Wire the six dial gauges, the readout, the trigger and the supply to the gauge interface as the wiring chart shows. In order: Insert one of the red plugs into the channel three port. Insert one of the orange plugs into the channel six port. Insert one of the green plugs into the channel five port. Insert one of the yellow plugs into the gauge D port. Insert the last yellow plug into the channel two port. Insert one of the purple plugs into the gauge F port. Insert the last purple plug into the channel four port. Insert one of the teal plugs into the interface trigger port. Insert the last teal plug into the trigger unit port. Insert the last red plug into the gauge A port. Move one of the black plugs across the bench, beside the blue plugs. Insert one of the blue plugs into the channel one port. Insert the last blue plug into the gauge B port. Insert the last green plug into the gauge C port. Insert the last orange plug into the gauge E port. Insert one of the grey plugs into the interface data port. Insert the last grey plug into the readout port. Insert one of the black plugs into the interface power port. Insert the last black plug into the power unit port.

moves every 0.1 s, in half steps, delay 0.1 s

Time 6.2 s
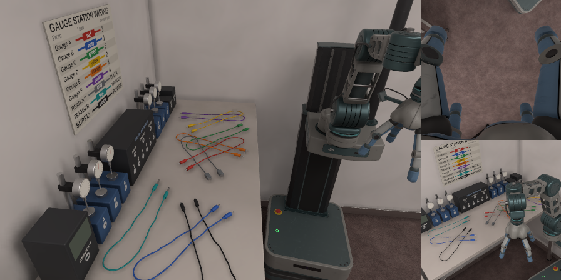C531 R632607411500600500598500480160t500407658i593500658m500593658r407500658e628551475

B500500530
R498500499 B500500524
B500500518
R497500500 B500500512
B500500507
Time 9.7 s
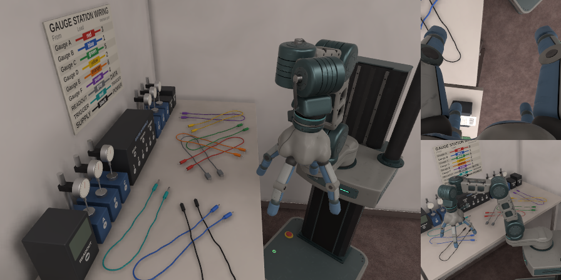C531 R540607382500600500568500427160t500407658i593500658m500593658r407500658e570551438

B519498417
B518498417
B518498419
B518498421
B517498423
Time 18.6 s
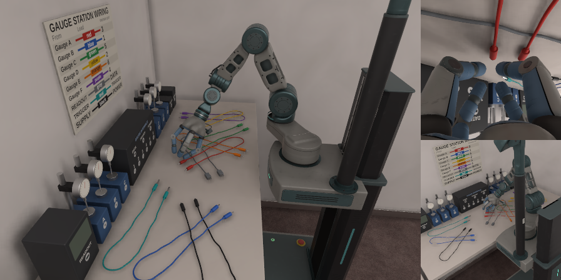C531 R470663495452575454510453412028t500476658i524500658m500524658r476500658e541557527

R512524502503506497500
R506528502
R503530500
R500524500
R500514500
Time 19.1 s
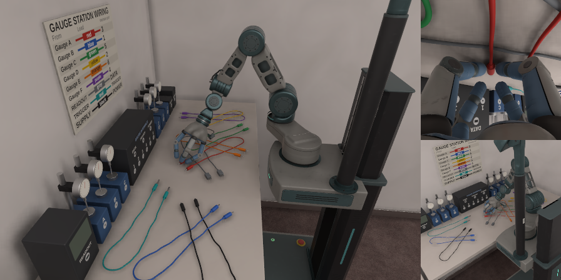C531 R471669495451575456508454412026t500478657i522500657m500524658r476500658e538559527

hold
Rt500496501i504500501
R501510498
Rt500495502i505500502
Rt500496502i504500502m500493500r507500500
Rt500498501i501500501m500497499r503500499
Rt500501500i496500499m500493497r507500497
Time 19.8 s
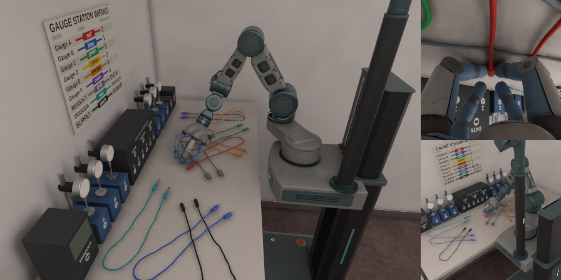C531 R471669496451575456508454412023t500479656i521500656m500521658r479500658e537559527

Rt500502499i495500498m500495496r505500496
Rt500502499m500494497r506500497
hold
Rt500501500
hold
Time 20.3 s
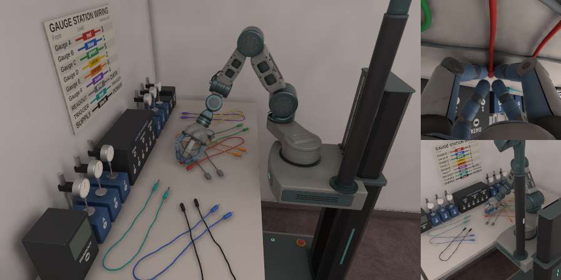C531 R471670496451575456508454412014t500481655i518500655m500514654r486500654e537559528

hold
Rt500507498i488500495m500492496r508500496
Rt500515493i476500487m500481488r519500488
Rt500520488i469500479m500474481r526500481
R501502498m500477483r523500483
R501496498t500518489
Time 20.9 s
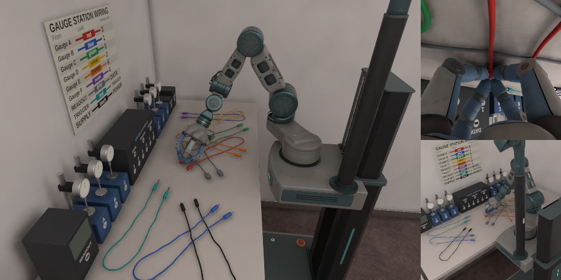C531 R471670496451576456507454412006t500484654i516500655m500509651r491500651e537559528

R498486499
R494466498500502500500t500513493i477500486m500484490r516500490
R488448498500504500500t500508497i485500492m500492496r508500496
R475434492500510500500t500505498i489500494m500496498r504500498
R458426488501520498500
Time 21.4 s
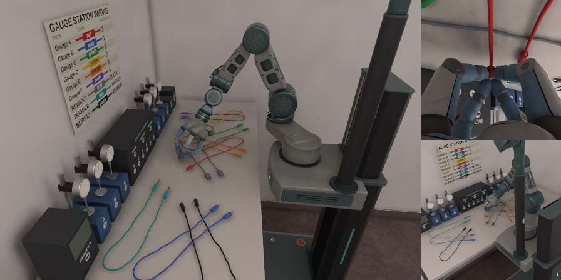C531 R468660495450576458504454411008t500482655i517500655m500510652r490500652e544554525

R447436482501534498500t500508496i487500493m500493496r507500496
R443454481501548498500t500511494i483500490m500489493r511500493
R442482483501560498500t500513493i479500488m500486491r514500491
R440504481501566498500t500515491i476500485m500483488r517500488
R436524480501562498500t500517490i473500482m500480486r520500486
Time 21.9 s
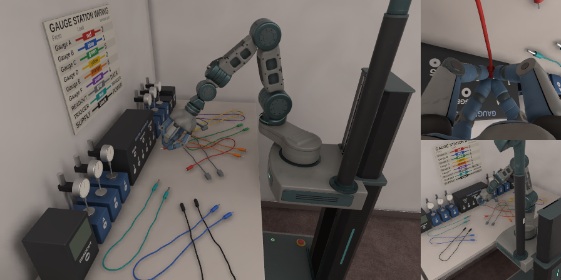C531 R453651491439577484464455419007t500483655i516500655m500509652r491500652e545550511

R433534484501556498500t500519488i470500479m500477483r523500483e418520432
R438536490502540501500t500519489e424524445
R451530496502524501500
R466520500i473500481
R479512501
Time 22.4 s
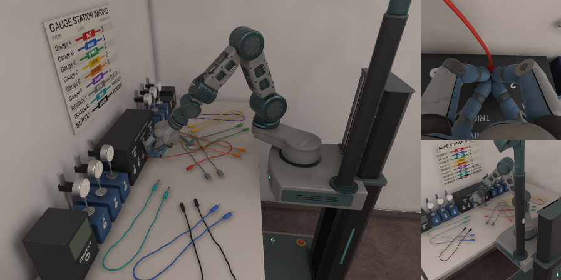C531 R439658489437578504440455433004t500485654i514500654m500509652r491500651e528555499

Rt500515491i475500483m500480486r520500486
Rt500511494i480500488m500485491r515500491
Rt500514493i477500485m500482488r518500488
Rt500516491i474500482m500478485r521500485
Rt500517490i472500480m500477483r523500483
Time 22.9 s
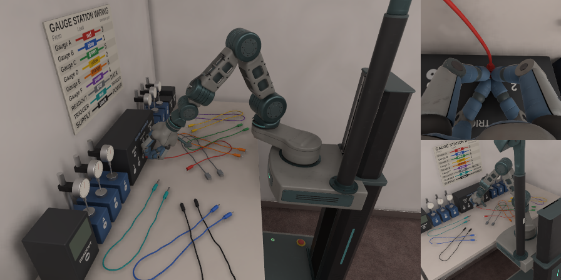C531 R439659489437578504440455433004t500485654i514500654m500509652r491500652e527556499

hold
hold
hold
R492500501500504497500
R487500503499506494500
R485500503499508492500
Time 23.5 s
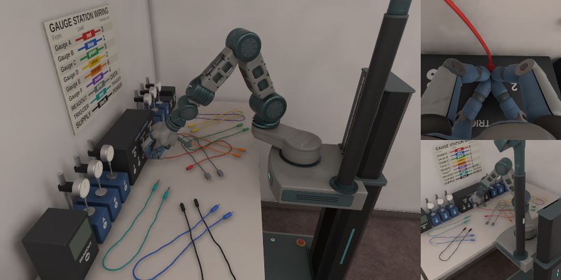C531 R438659489439579505438457434004t500485654i514500654m500509652r491500652e526556499

R482498503499508492500
R478498505
R476498504
R476496504500500503500
R476496504
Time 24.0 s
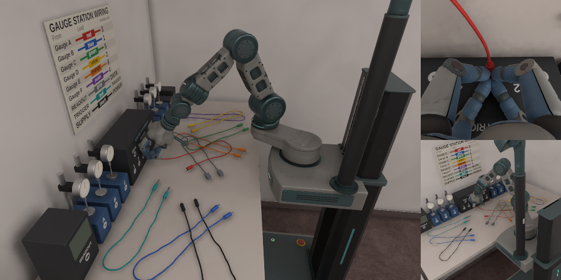C531 R437659490445583507433461437004t500485654i514500654m500509652r491500652e524557498

hold
hold
R486496501
R492496501
R496496499
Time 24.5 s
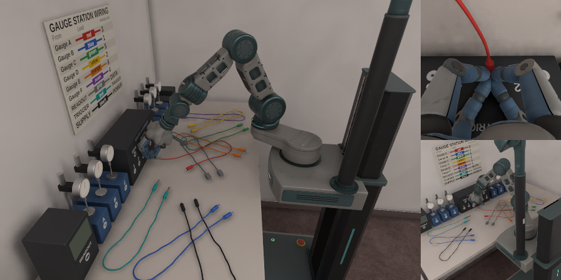C531 R436659490445583507433461437004t500485654i514500654m500509652r491500652e524557498

R500498500
hold
hold
Rt500515491i475500483m500480486r520500486
Rt500517489i472500480m500477483r523500483
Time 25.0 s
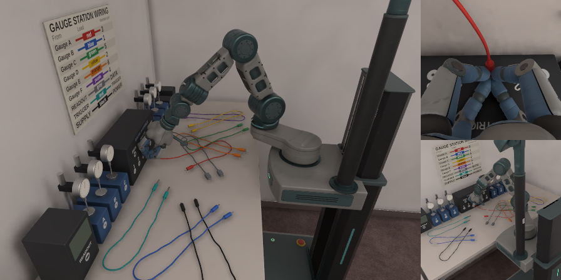C531 R436659490444582507433460437004t500485654i514500654m500509652r491500652e524556498

hold
Rt500517490
R499502502500502500500
R499504502500504503500
R499506502500504503500t500515491i475500483m500480486r520500486
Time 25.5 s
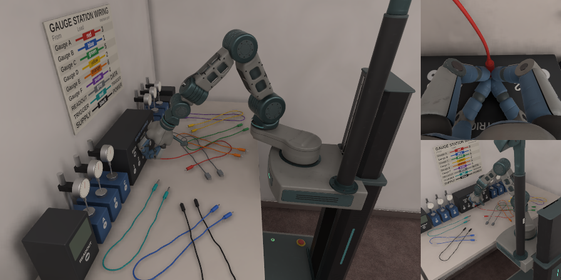C531 R436659490443582508433459438004t500485654i514500654m500509652r491500652e524556497

R500506500500506503500t500516491i473500482m500479485r521500485
R500506500t500517490i472500480m500477483r523500483
R497506500500506500500
R499508502499506502500t500515491i475500483m500480486r520500486
R497506500500506503500t500513493i478500486m500483489r517500489
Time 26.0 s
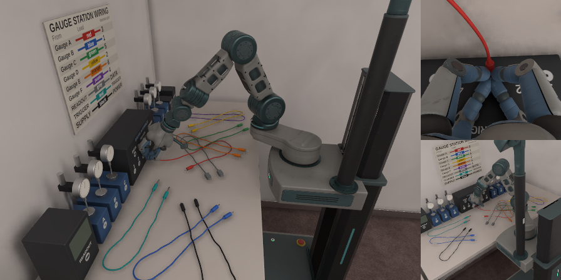C531 R436660490443581510431459441004t500485654i514500654m500509652r491500652e523557496

R496504502t500515491i475500483m500480486r520500486
R492502501t500517490i472500480m500477483r523500483
R489502501
R486502501
hold
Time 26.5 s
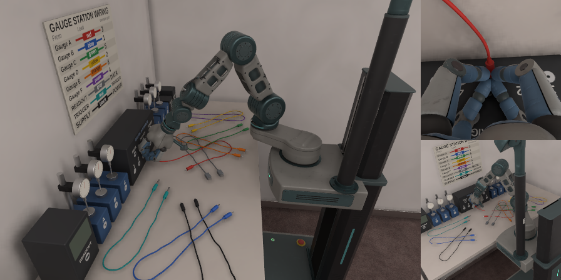C531 R436661490442581511430458442004t500485654i514500654m500509652r491500652e522557495

hold
hold
hold
hold
hold
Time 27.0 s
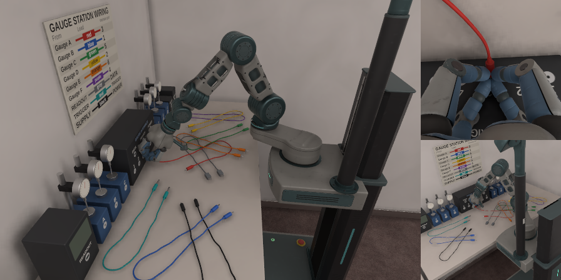C531 R436661490442581511430458442004t500485654i514500654m500509652r491500652e522558495

R490500502
R493500502
R499500502
R502500501
hold
Rt500515491i475500483m500480486r520500486
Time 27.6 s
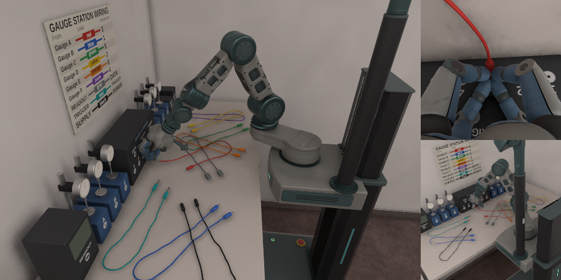C531 R436661490442581511430458442004t500485654i514500654m500509652r491500652e522557495

Rt500510495i482500489m500487492r513500492
Rt500504498i490500495m500495497r505500497
hold
hold
hold
hold
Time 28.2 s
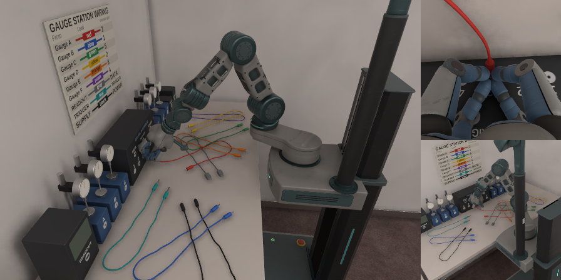C531 R436661490442581511430458442006t500485654i514500654m500510653r490500653e522557495

hold
R500498500498498496500
R500496500499498492500
R499496502499498489500
R497496500497496487500t500507496i486500492m500490494r510500494
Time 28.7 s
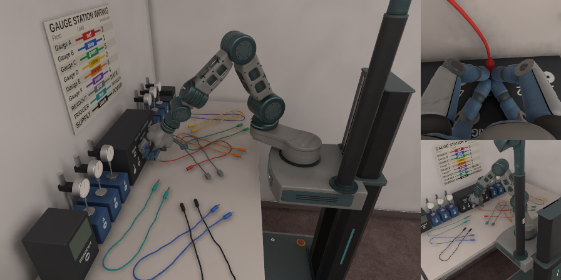C531 R437661490445583511429461442006t500485654i514500654m500510653r490500653e522557496

R494496501t500510495i483500490m500487492r513500492
R489498501498500496500t500512493i480500487m500484489r517500489
R486498501500502497500t500514492i476500484m500481487r520500487
R483498502t500517490i473500481m500479484r522500484
Ri472500480m500478483r524500483
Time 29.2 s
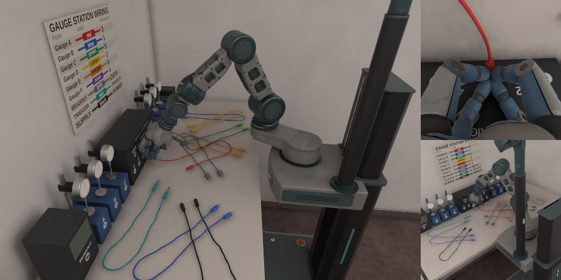C531 R437660490449585508429463440004t500485654i514500654m500508652r491500652e522557497

hold
hold
R489500501
R493500502
R497498500
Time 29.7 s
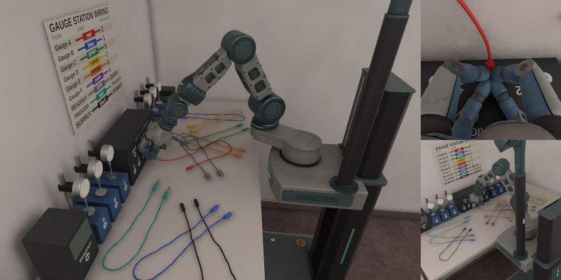C531 R437660490448585508430463440004t500485654i514500654m500508652r491500652e522557497

R500498500
hold
R499500502
hold
hold
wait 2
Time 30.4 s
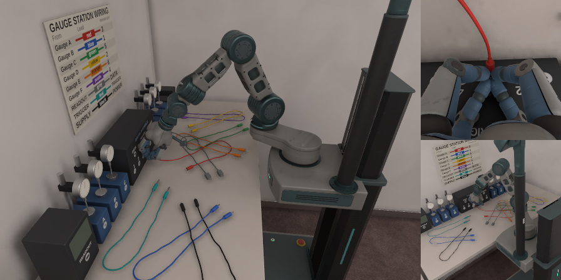C531 R437660490449586509428464440004t500485654i514500654m500508652r491500652e522557497

R496502502
R495502503500500500500
R493502505
R492504504500500497500
R489504504
R485502506
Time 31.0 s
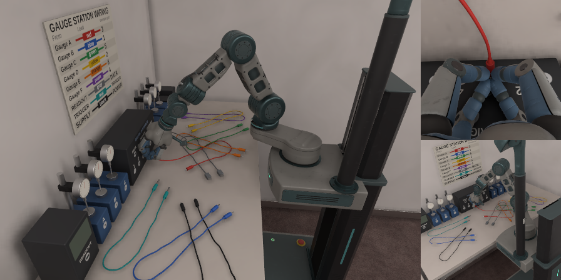C531 R437660490449585508430463439004t500485654i514500654m500508652r491500652e522557497

R483502504
hold
hold
R489502504
R493502502
R497502503
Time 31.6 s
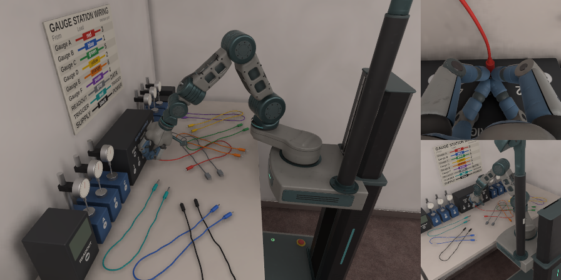C531 R437660490448585507431463438004t500485654i514500654m500508652r491500652e522557497

R500502503
R500502503
hold
hold
hold
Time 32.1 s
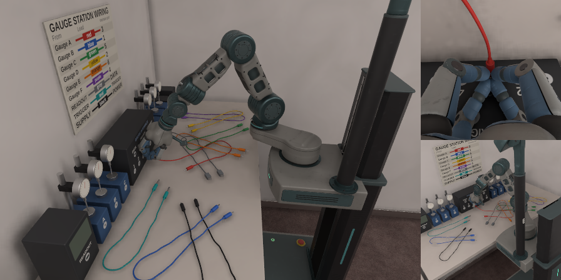C531 R437661490449586508429464440004t500485654i514500654m500508652r491500652e522557497

R497502500
R496500499
R493500499
R490500500
R487500500
R484500500
R484500500
R484500500
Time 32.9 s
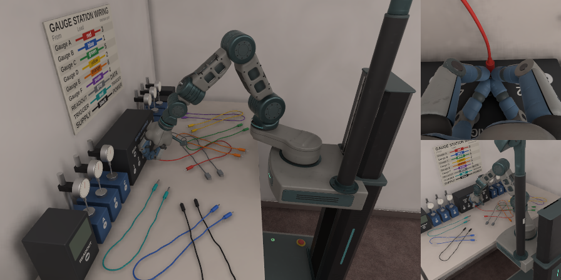C531 R437661490449585508430463439004t500485654i514500654m500508652r491500652e522557497

hold
hold
R488500498
R493500499
R497500497
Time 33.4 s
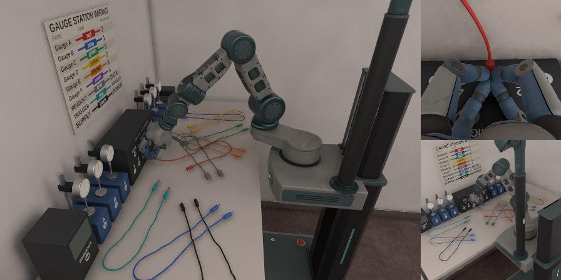C531 R437661490448585508430463439004t500485654i514500654m500508652r491500652e522557497

R500500497
hold
hold
hold
hold
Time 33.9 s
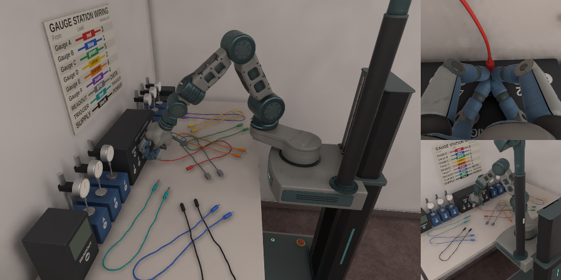C531 R437661490449586508429463440004t500485654i514500654m500508652r491500652e522557497

R504500498
R515502497500500497500
R538506498499490492500t500516491i475500482m500480485r521500485
R558510499500480484500t500510495i482500489m500488492r513500492
R566518502499474479500t500506498i488500494m500494496r507500496
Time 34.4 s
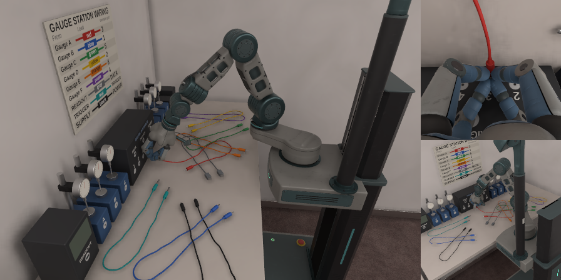C531 R443662490452588506431466436004t500485654i514500654m500508652r491500652e524556498

R560528500499472479500t500508496i485500491m500490493r511500493
R537532499499480486500t500511494i481500488m500486490r515500490
R514528499499492494500t500510494i483500489m500487491r514500491
R503520500t500505498i490500495m500495497r506500497
R500512500
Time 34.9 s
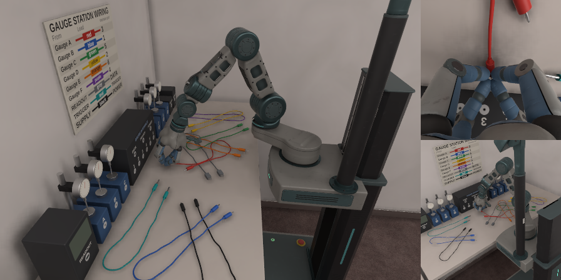C531 R453669489463593499438474426005t500485654i514500654m500509652r490500652e526556502

hold
Ri490500494
hold
hold
Rt500504498i492500495m500496497r505500497
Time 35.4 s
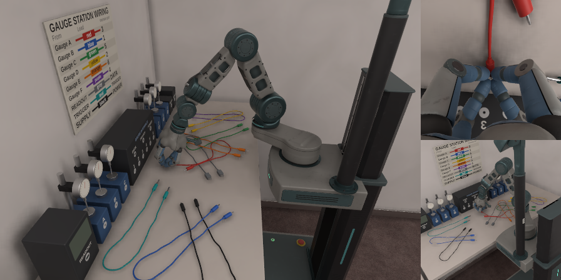C531 R453669489463593499438474426006t500485655i514500655m500510653r490500653e525556501

Rt500498500i500500499m500503501r497500500
Rt500492502i508500502m500512504r488500503
Rt500490503i511500503m500515505r485500504
Rt500490503i512500504
Rt500495501
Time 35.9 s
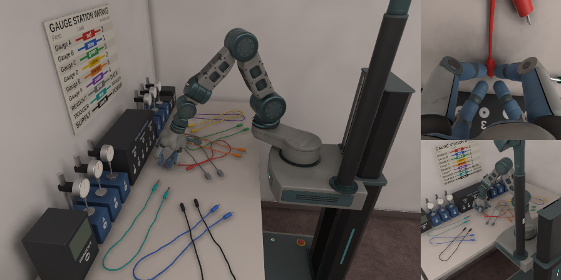C531 R453669489463593499438474426027t500477657i523500657m500523657r477500656e525556501

Ri504500501
Rt500498501
Rt500498501i503500501
R502498501i504500501
R502492501
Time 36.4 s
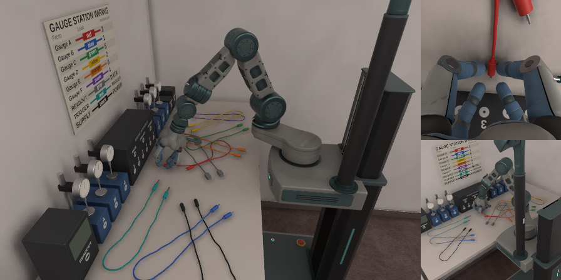C531 R453669489463593499438474426032t500474657i525500657m500525658r474500657e526556501

R503480500500500503500
R507474501499498517500t500501500i499500500
R516476503498496537500
R522482505496494546500
R520490501495494540500e535498514
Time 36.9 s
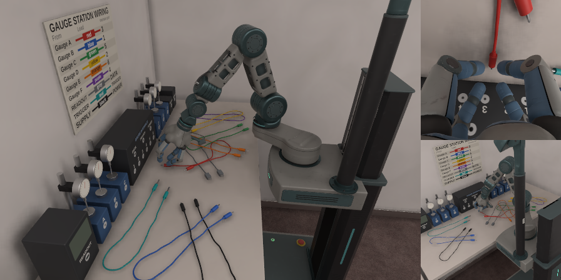C531 R455663490443582496447460425032t500474658i526500658m500526658r474500657e535553504

R513496500497496526500e519504508
R507498501500498513500e509502502
hold
hold
hold
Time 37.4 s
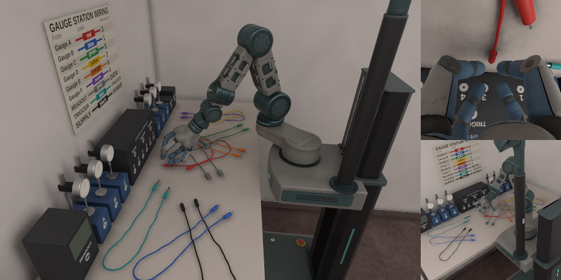C531 R457663490434575494454453424032t500474658i526500658m500526658r474500657e537553505

R498512499498506499500t500503499i497500499m500496499r502500499
R500522497498510499500t500507497i489500496m500489496r509500497
R499530494500512500500t500503499i496500498m500496498r503500499e476518475
R499532494502514501500t500506497i490500495m500490495r510500496e476520470
R501524498t500497502i504500502m500505502r497500502e484518479
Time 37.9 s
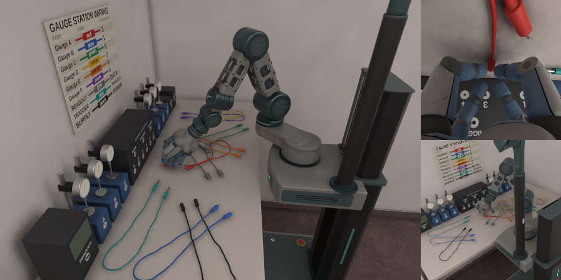C531 R457668489434575499448453429020t500479656i519500655m500518655r480500655e532557500

R501514498500504500500e492510491
Ri508500504e498504499
Rt500494502i506500503
R500508500t500494503i507500503
Rt500493503
